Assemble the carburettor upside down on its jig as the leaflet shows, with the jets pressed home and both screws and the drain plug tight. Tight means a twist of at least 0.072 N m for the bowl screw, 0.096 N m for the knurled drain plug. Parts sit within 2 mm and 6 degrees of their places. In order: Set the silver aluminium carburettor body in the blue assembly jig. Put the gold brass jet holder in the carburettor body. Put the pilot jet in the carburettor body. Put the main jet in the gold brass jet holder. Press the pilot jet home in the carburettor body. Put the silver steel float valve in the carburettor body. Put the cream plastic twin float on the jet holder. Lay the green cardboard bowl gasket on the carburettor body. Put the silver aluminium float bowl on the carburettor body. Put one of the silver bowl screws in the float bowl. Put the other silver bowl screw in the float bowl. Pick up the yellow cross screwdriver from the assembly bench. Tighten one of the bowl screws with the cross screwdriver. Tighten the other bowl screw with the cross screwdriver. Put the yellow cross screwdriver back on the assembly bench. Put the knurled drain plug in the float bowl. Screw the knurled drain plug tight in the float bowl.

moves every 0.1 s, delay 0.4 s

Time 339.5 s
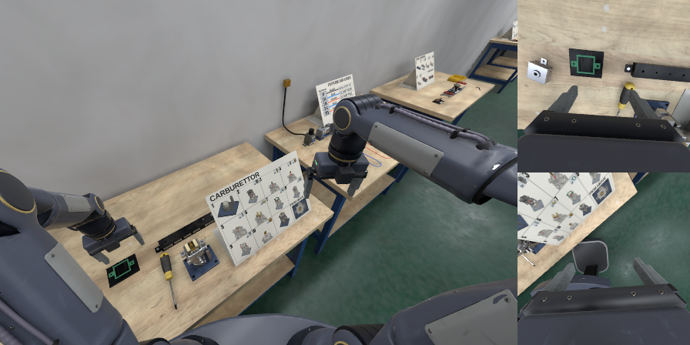C544 R547603337500600500600500506110e577537264 L387663323500600500579500561096e419545280

L496529499
L501518500
L501511499
L501505499500501500500
hold
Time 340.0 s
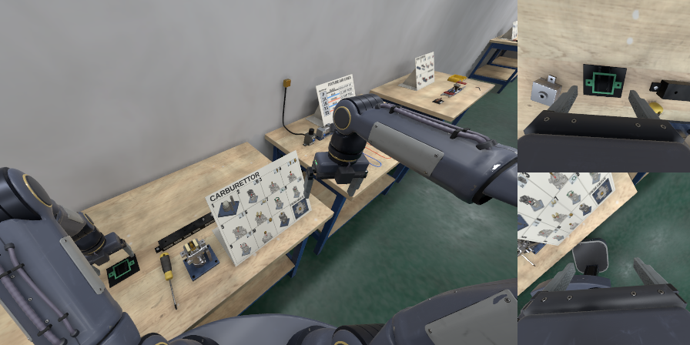C544 R547603337500600500600500506110e578537264 L374680321500600500579500561096e408556290

hold
hold
hold
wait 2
L500503499501500500496
L500507499
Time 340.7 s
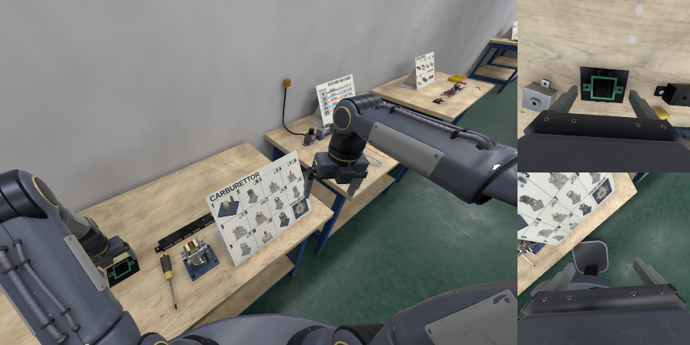C544 R547603337500600500600500506110e577537264 L374685321500600500580500560096e406560293

L500509498
L500509499
L501509499
L501508499
L500504499
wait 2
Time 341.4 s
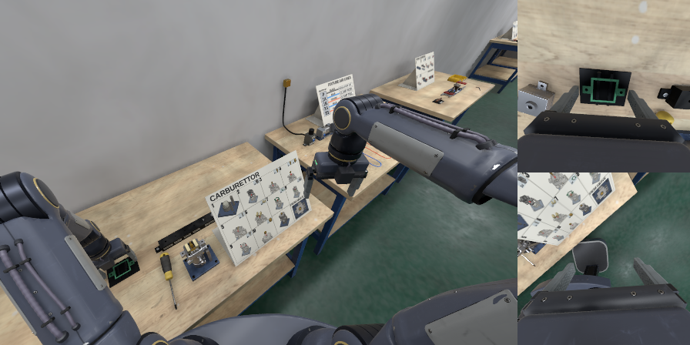C544 R547603337500600500600500506110e577537264 L374688321500600500580500560092e405562294

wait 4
L501500499500500500497
hold
hold
hold
L500499499500500500497
hold
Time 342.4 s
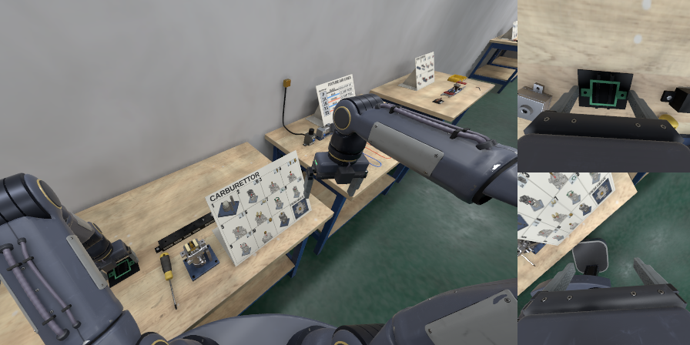C544 R547603337500600500600500506110e577537264 L374691321500600500580500560092e404564295

L500499499500500500497
hold
L501499499500500501497
hold
hold
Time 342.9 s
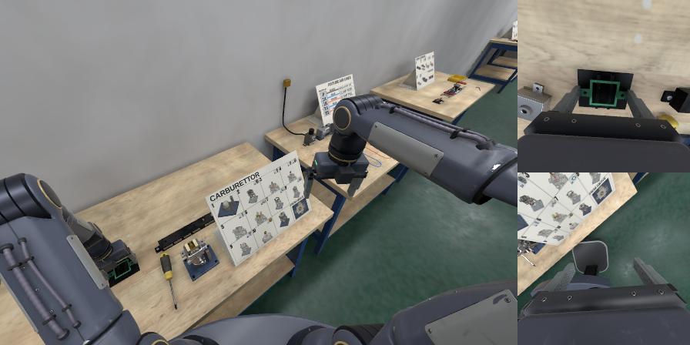C544 R547603337500600500600500506110e577537264 L374691321500600500580500560086e404564295

hold
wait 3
L500496500
L500492500
L500488499
L501486499
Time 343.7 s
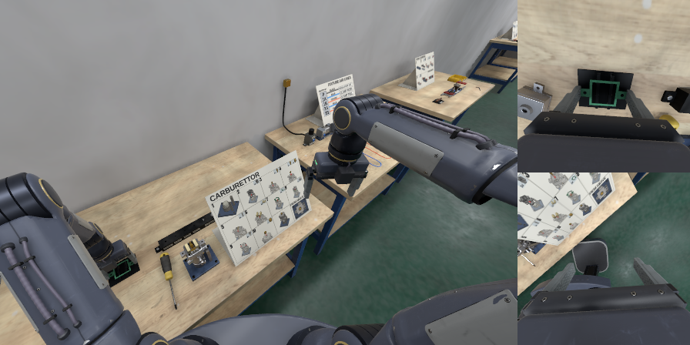C544 R547603337500600500600500506110e577537264 L374691320500600500580500560083e404564296

L501485499
L500485499
L500487499
L501490499
L501493499
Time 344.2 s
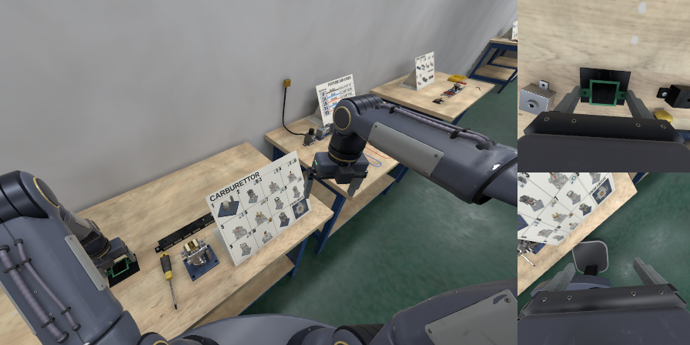C544 R547603336500600500600500506110e577537264 L374686321500600500580500560083e405561294

L500495499
hold
hold
hold
hold
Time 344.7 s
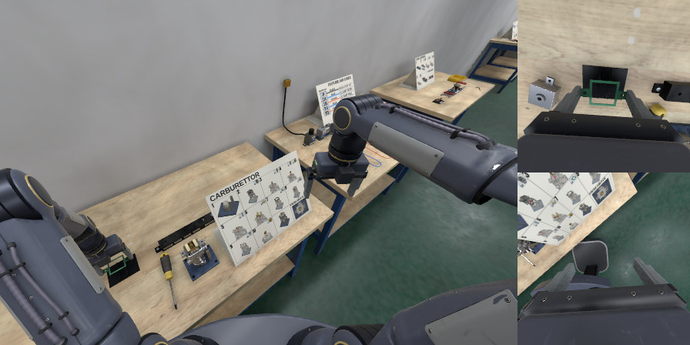C544 R547603337500600500600500506110e577537264 L374681320500600500580500560083e407557291

hold
L503489499
L506477499
L511464498
L514458497
L519457498
L525461499500499499500
L533469500
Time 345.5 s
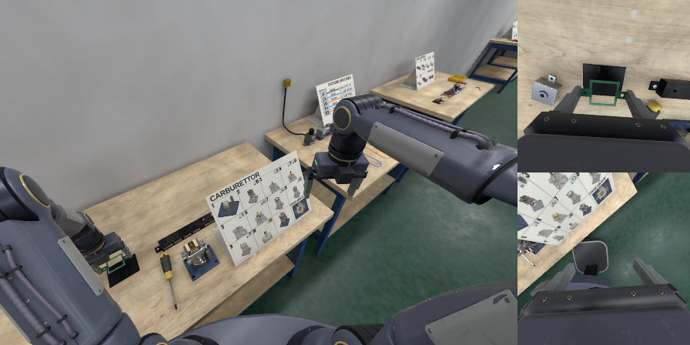C544 R547603336500600500600500506110e578537264 L375676321500600500580500560083e410554289

L540477501
L544486503
L546491504
L548492504
L547493503
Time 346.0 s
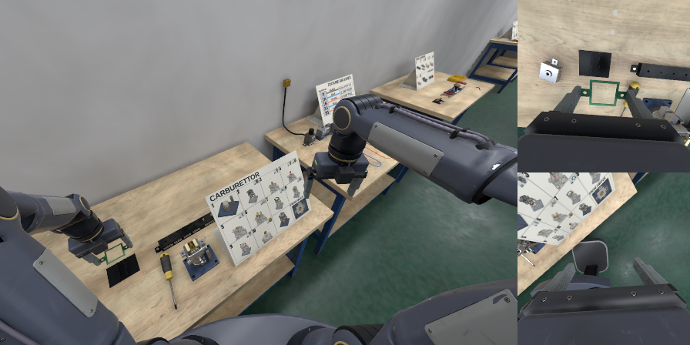C544 R547603337500600500600500506110e577537265 L386657320500600501579500561083e419542275

L547493503
L547494504
L547495504
L547496504
L548498505
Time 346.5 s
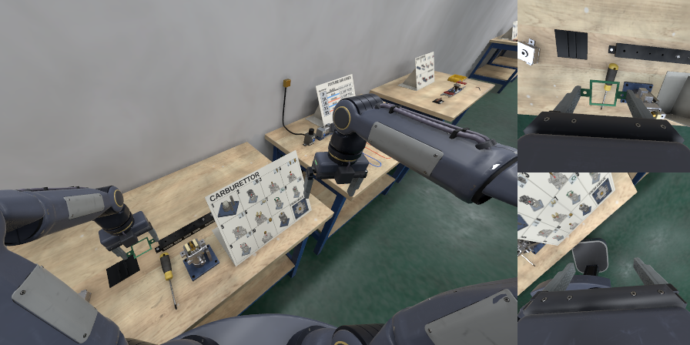C544 R547603337500600500600500506110e577537265 L410651322500600500579500561083e425538268

L544501506500500500500
L535506504
L523510503e516502514
L510511501
L503510500
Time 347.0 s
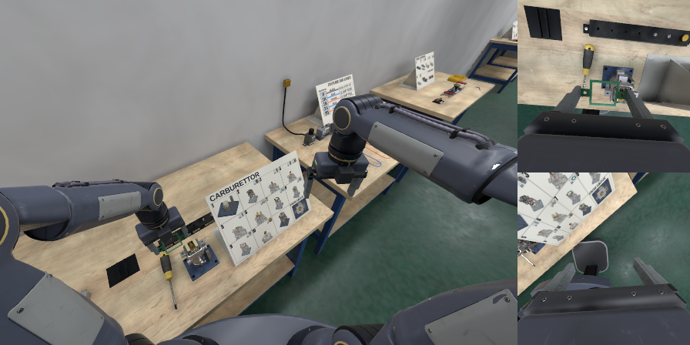C544 R547603337500600500600500506110e577537265 L434649325500600500579500561083e431536268

hold
hold
hold
hold
hold
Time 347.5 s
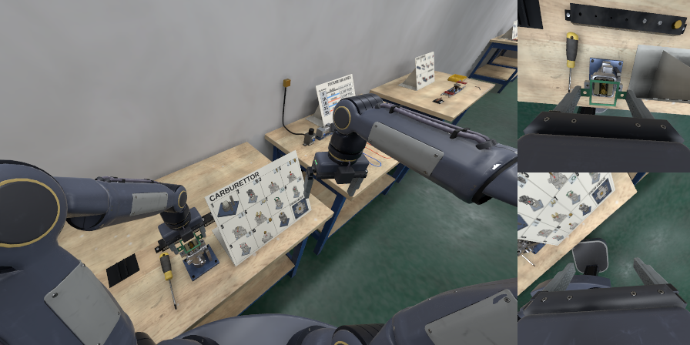C544 R547603337500600500600500506110e577537264 L444654327500600500579500561083e438537274

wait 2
L500501499
L499502499
L499504499
L499505499
L500505498
L500505499
L500505499
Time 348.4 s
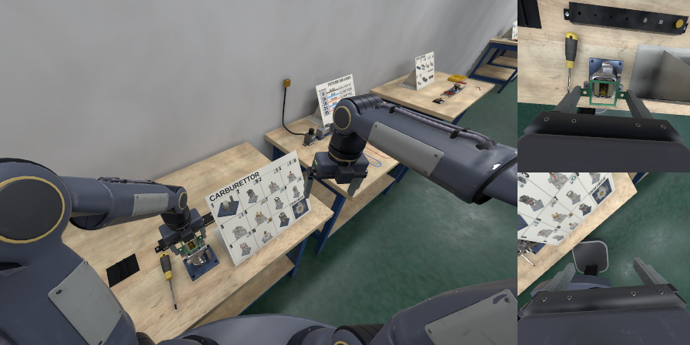C544 R547603337500600500600500506110e577537264 L444655327500600500579500561083e438537275

L499505499
L500504499
L500503499
L500502499
hold
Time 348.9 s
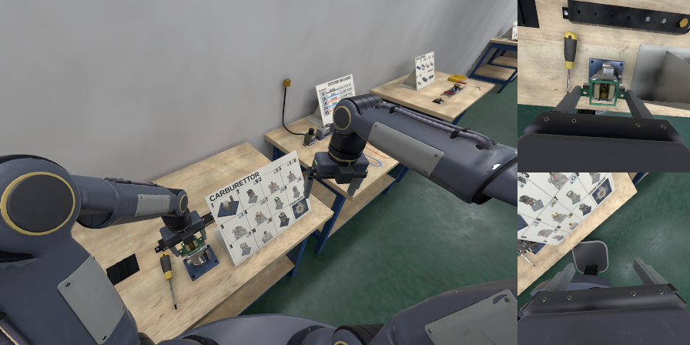C544 R547603337500600500600500506110e577537264 L444657327500600500579500561083e438538277

L500500499
hold
hold
hold
hold
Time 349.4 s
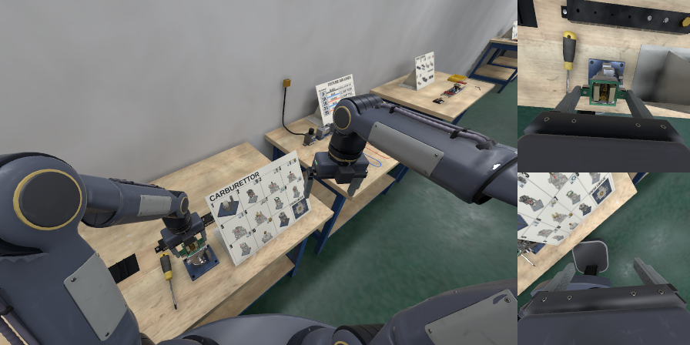C544 R547603337500600500600500506110e577537264 L444659327500600500579500561083e439539279

hold
hold
L500500499
hold
L501501499
hold
L500501499
L500501499
hold
L500502499
hold
L500503499
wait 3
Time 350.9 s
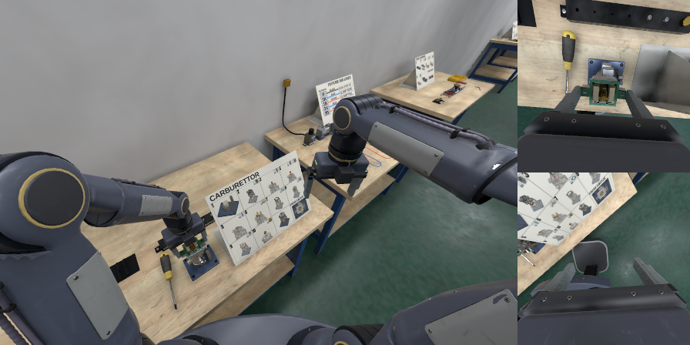C544 R547603337500600500600500506110e577537265 L444660327500600500579500561083e439539280

hold
hold
L499502499
L499501498
L499500498
L499499498
hold
L500499499
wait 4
L500500499
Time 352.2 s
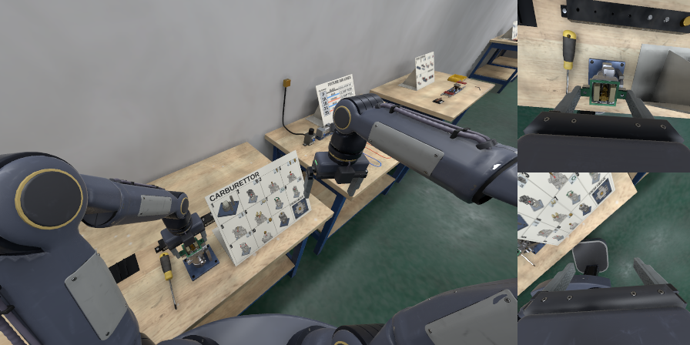C544 R547603337500600500600500506110e577537264 L444660327500600500579500561083e439539279

L500501499
L500502499
hold
L499502499
hold
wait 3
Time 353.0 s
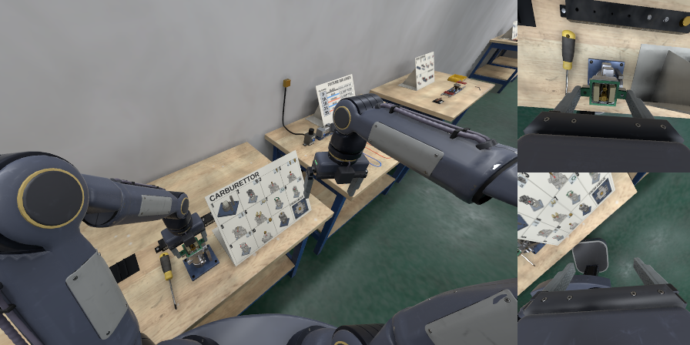C544 R547603337500600500600500506110e577537265 L444660327500600500579500561083e439539279

hold
L499500499
L499499499
L500499499
L500499499
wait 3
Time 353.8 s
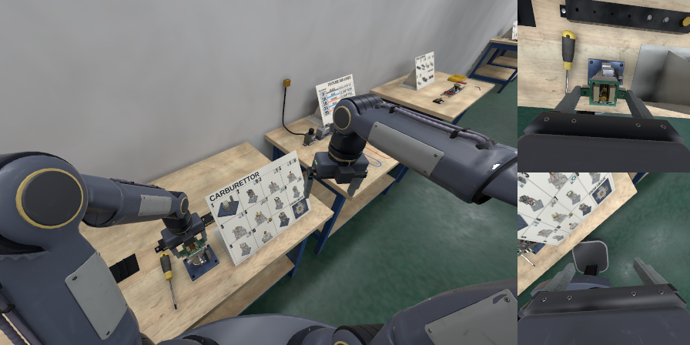C544 R547603337500600500600500506110e577537265 L444660327500600500579500561083e439539279

hold
hold
L500499499500500500513
hold
hold
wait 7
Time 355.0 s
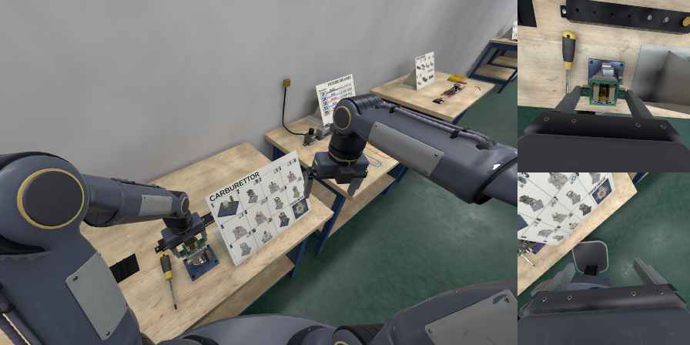C544 R547603337500600500600500506110e577537264 L444660327500600500579500561083e439539279

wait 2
L500488499
L498476498
L488469494500501500500
L475470490500502500500
L463484486500504500500
L454499483500505500500
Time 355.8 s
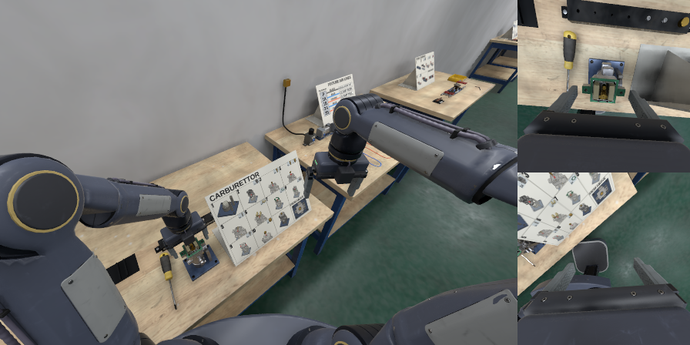C544 R547603337500600500600500506110e577537264 L444657327500600500579500561096e439538278

L451509482500505500500
L451510482500505500500
L452509482500506501500
L451508481500506501500
L452508482500506500500
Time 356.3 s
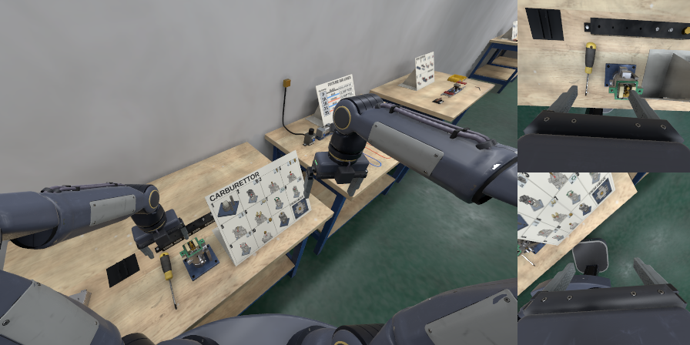C544 R547603337500600500600500506110e577537265 L428649321500600500583500556096e429536265

L452508482500505500500
L451508482500505501500
L451509481500506501500
L452509481500506501500
L453509481500506500500
